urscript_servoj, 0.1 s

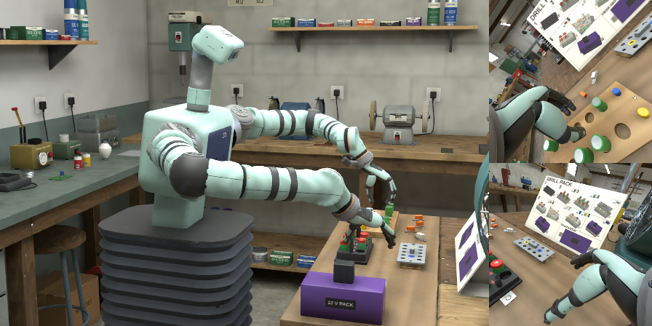R joints 64 77 -60 100 -95 43 -159, 559 -234 98, -9 50 -86, 99 17 0, 81, tips 13 -10 103, 18 89 104, 3 90 105. L joints 71 69 -63 116 76 -87 99, 535 220 85, 1 -1 -100, -100 -9 -1, 32, tips 12 -17 104, 18 -62 106, 3 -62 105. Torso joints 231. Base. Camera 727 -1658 542, -31 93 -18, 95 31 0
servoj([1.1148, 1.3506, -1.0412, 1.7392, -1.6514, 0.7418, -2.7712]) # right
rq_move(0) # right
set_thumb([0.013, -0.010, 0.103]) # right
set_index([0.018, 0.089, 0.104]) # right
set_middle([0.003, 0.090, 0.105]) # right
servoj([1.2453, 1.2056, -1.1042, 2.0168, 1.3180, -1.5113, 1.7210]) # left
rq_move(153) # left
set_thumb([0.012, -0.017, 0.104]) # left
set_index([0.018, -0.062, 0.106]) # left
set_middle([0.003, -0.062, 0.105]) # left
set_torso([0.231])
set_base([0.000, 0.000, 0.0000])

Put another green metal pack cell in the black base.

servoj([1.1154, 1.3502, -1.0417, 1.7386, -1.6523, 0.7425, -2.7710]) # right
servoj([1.1813, 1.3095, -1.0635, 1.9594, 1.3268, -1.3449, 1.4856]) # left
rq_move(147) # left
set_index([0.018, -0.063, 0.106]) # left
set_base([0.000, 0.000, 0.0004])
